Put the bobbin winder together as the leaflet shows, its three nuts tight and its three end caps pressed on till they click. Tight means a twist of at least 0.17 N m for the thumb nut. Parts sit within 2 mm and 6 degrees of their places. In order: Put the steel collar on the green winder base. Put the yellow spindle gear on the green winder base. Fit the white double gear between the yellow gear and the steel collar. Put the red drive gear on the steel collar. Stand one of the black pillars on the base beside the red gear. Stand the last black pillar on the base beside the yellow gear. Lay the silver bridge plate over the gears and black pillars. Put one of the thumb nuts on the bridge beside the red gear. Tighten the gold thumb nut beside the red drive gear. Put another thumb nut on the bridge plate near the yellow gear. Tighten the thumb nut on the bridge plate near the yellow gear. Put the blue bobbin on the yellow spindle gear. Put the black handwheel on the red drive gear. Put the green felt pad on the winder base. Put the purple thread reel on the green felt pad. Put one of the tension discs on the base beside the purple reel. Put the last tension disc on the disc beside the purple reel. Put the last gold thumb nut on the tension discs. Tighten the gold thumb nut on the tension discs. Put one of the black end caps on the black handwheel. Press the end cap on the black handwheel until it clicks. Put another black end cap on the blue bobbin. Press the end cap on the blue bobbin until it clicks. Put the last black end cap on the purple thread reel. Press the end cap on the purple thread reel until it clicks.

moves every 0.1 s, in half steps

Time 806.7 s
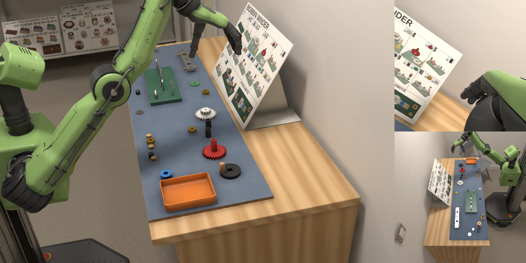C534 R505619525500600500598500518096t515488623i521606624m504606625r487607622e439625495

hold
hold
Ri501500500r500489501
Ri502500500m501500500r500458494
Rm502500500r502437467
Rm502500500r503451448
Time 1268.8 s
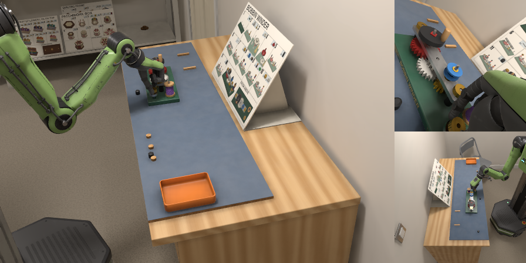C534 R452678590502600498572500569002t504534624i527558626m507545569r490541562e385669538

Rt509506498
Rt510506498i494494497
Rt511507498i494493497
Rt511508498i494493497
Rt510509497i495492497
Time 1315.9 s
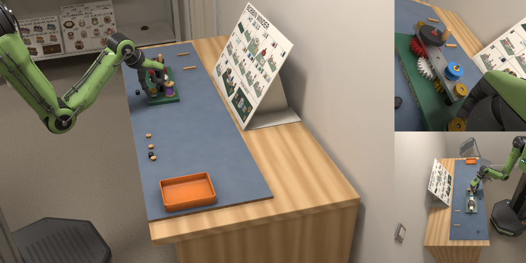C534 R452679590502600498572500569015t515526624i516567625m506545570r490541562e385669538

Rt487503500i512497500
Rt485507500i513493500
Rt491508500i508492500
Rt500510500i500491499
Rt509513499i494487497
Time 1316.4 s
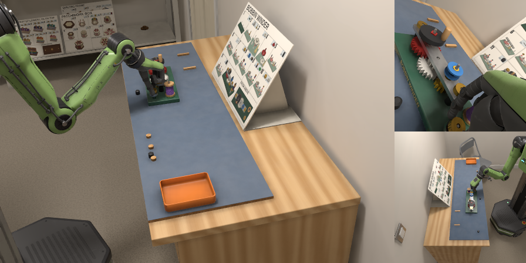C534 R452679590502600498572500569001t501535625i529558625m506545570r490541562e385669537

Rt512514497i493486495
Rt513509499i494489496
hold
Rt513510498i494489495
Rt514511497i494489495
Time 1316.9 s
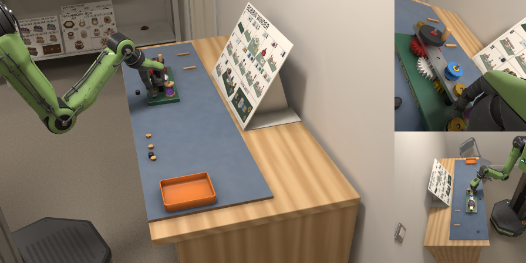C534 R452679590502600498572500569003t504534625i525559625m506545570r490541562e385669538

Rt514512496i494488495
Rt514513495i494487494
hold
Rt511516494i497485494
hold
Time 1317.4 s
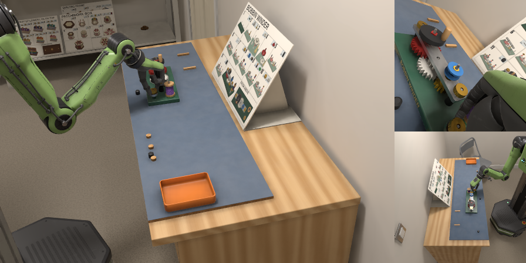C534 R452679590502600498572500569009t514530625i516563625m506545570r490541562e385669538

Rt503499500i498501500
Rt502496500i499504500
Rt501496500i500504500
Rt495498500i504502500
Rt489501500i510499500
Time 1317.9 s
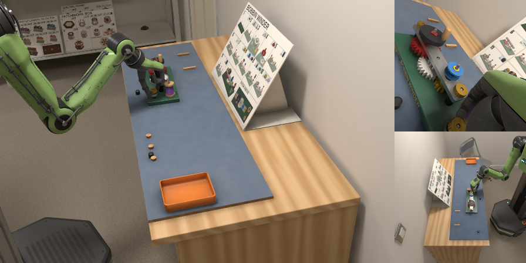C534 R452679590502600498572500569015t513526625i518567625m506545570r490541562e385669538

Rt485506500i513495500
Rt488508500i511493500
Rt497509499i504492499
Rt506512498i496489497
Rt512514498i493486496
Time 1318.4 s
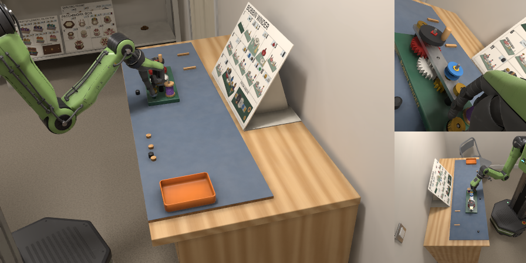C534 R452679590502600498572500569001t502536624i528558625m506545570r490541562e385669537

Rt513509499i494489496
hold
Rt512510498i494489495
Rt513510497i494489495
Rt514511496i494489495
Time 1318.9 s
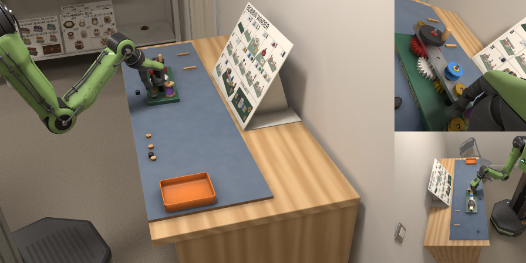C534 R452679590502600498572500569004t505533624i525560625m506545570r490541562e385669538

Rt514513496i494488495
Rt513514495
Rt512515495i496486495
Rt511516495
Rt506500500i497501500
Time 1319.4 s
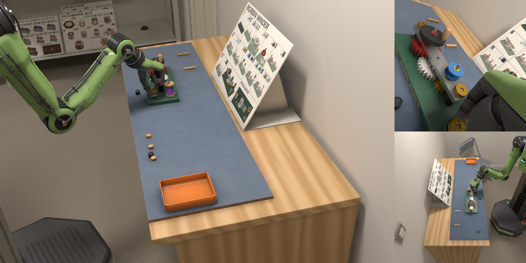C534 R452679590502600498572500569008t512530625i517562626m506545570r490541562e385669538

Rt505497500i498504500
Rt503496500i498505500
Rt498497499i501503499
Rt491499500i507500500
Rt486504500i512496500
